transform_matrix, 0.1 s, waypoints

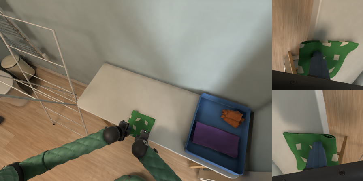R 532 61 18, 48 14 -86, -87 0 -49, 0. L 529 170 18, 48 -14 -86, 87 -1 49, 0. Base. Camera 368 -44 953, 41 27 -87, 43 -90 -8
right matrix: 0.074 -0.872 0.484 0.532 -0.990 -0.005 0.143 0.061 -0.122 -0.489 -0.864 0.018; gripper: 0.000
left matrix: 0.072 0.873 0.483 0.529 0.990 -0.005 -0.138 0.170 -0.118 0.488 -0.865 0.018; gripper: 0.000
base: 0.000 0.000 0.000

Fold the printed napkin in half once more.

right matrix: 0.071 -0.851 0.520 0.532 -0.990 0.005 0.142 0.061 -0.124 -0.525 -0.842 0.038; gripper: 0.014
left matrix: 0.077 0.851 0.519 0.529 0.990 -0.003 -0.141 0.170 -0.119 0.525 -0.843 0.038; gripper: 0.014
